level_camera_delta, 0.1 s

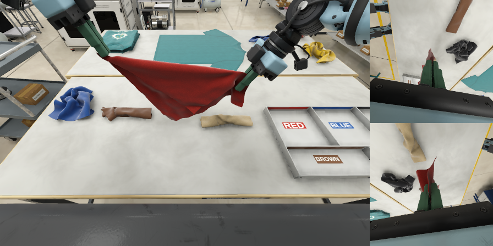R 171 284 370, -45 89 0, 1 0 -100, 3. L -206 173 369, 29 96 0, -2 0 100, 2. Base. Head 0 52. Camera 1360, 0 79 62, 100 0 0

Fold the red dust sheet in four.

R515467506500501488503 L502535508500502499498 B500500500 E500500
